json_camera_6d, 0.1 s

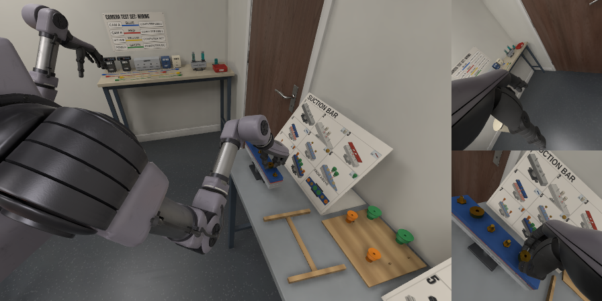R 167 52 776, -2 78 62, 90 -26 36, 17, tips 14 30 124, 22 64 124, 5 62 124, -12 41 57, -27 39 53. L -557 -337 873, -1 79 62, -35 58 -74, 96, tips 15 12 123, 26 -105 124, 5 -106 125, -16 -106 122, -40 -102 103. Base. Camera 623, 1 -79 -62
{"right": {"position": [0.167, 0.052, 0.776], "rotation": [-0.442, -0.563, 0.698, 0.897, -0.261, 0.357], "gripper": 0.017, "thumb": [0.014, 0.030, 0.124], "index": [0.022, 0.064, 0.124], "middle": [0.005, 0.062, 0.124], "ring": [-0.012, 0.041, 0.057], "little": [-0.027, 0.039, 0.053]}, "left": {"position": [-0.557, -0.337, 0.873], "rotation": [0.936, 0.222, -0.272, -0.351, 0.576, -0.738], "gripper": 0.096, "thumb": [0.015, 0.012, 0.123], "index": [0.026, -0.105, 0.124], "middle": [0.005, -0.106, 0.125], "ring": [-0.016, -0.106, 0.122], "little": [-0.040, -0.102, 0.103]}, "base": [0.000, 0.000, 0.000]}

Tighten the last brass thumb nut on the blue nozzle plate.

{"right": {"position": [0.168, 0.051, 0.777], "rotation": [-0.013, -0.620, 0.785, 1.000, 0.000, 0.016], "gripper": 0.002, "thumb": [0.018, 0.051, 0.117], "index": [0.021, 0.054, 0.122], "middle": [0.005, 0.054, 0.121], "ring": [-0.011, 0.041, 0.057], "little": [-0.027, 0.039, 0.052]}, "left": {"position": [-0.557, -0.338, 0.873], "rotation": [0.936, 0.221, -0.273, -0.351, 0.576, -0.738], "gripper": 0.096, "thumb": [0.015, 0.012, 0.123], "index": [0.026, -0.105, 0.124], "middle": [0.005, -0.106, 0.125], "ring": [-0.016, -0.106, 0.122], "little": [-0.040, -0.102, 0.103]}, "base": [0.000, 0.000, 0.000]}
